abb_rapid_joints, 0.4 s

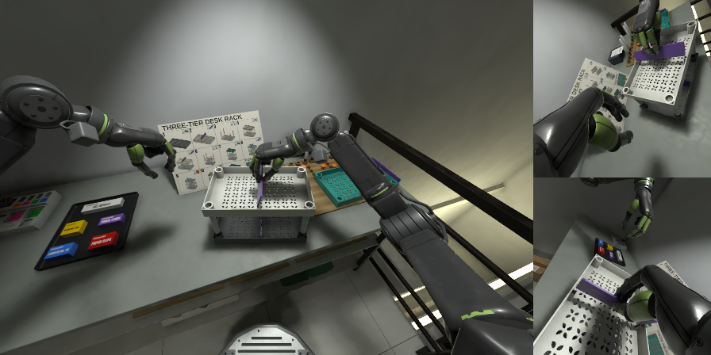R joints 61 20 -42 86 92 -78 -34, 493 18 231, -5 31 -95, 6 95 31, 0, tips 15 39 125, 24 53 126, 7 54 125, -11 43 56, -22 42 51. L joints 78 68 -53 110 94 -79 1, 452 272 297, 0 0 -100, -76 64 0, 23, tips 15 -28 125, 24 -66 126, 6 -66 125, -10 -40 66, -21 -39 60. Torso joints 380. Base. Head 0 43. Camera 106 2 594, 73 0 -68, 0 -100 0
T_ROB_R: MoveAbsJ [61.1,19.6,-41.8,86.0,91.5,-78.3,-34.2], vmax, fine, tool0;
T_ROB_R: g_MoveTo 0.0;
T_ROB_R: Set_thumb [15.4,38.7,124.9];
T_ROB_R: Set_index [23.5,52.6,125.6];
T_ROB_R: Set_middle [6.7,53.8,125.0];
T_ROB_R: Set_ring [-10.6,42.9,55.7];
T_ROB_R: Set_little [-22.0,42.0,51.1];
T_ROB_L: MoveAbsJ [78.1,68.5,-52.6,110.4,94.4,-79.1,1.4], vmax, fine, tool0;
T_ROB_L: g_MoveTo 23.3;
T_ROB_L: Set_thumb [15.0,-27.6,124.7];
T_ROB_L: Set_index [23.7,-65.9,125.9];
T_ROB_L: Set_middle [6.3,-65.9,125.1];
T_ROB_L: Set_ring [-10.0,-39.9,65.7];
T_ROB_L: Set_little [-21.0,-39.4,59.6];
Set_torso [380.0];
Set_base [0.0,0.0,0.0];
Set_head [0.0,42.9];

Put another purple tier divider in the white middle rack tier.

T_ROB_R: MoveAbsJ [59.5,20.7,-41.9,89.0,90.2,-76.9,-34.5], vmax, fine, tool0;
T_ROB_R: Set_thumb [17.3,48.6,121.9];
T_ROB_R: Set_index [22.6,47.2,123.4];
T_ROB_R: Set_middle [6.3,49.7,123.0];
T_ROB_R: Set_ring [-10.8,43.2,55.4];
T_ROB_R: Set_little [-21.6,41.9,51.1];
T_ROB_L: g_MoveTo 23.4;
T_ROB_L: Set_thumb [14.9,-26.9,124.4];
T_ROB_L: Set_middle [6.3,-66.2,125.2];
T_ROB_L: Set_ring [-10.1,-39.9,65.6];
T_ROB_L: Set_little [-20.7,-39.4,59.7];
Set_base [0.0,0.1,0.0];
Set_head [0.1,42.9];
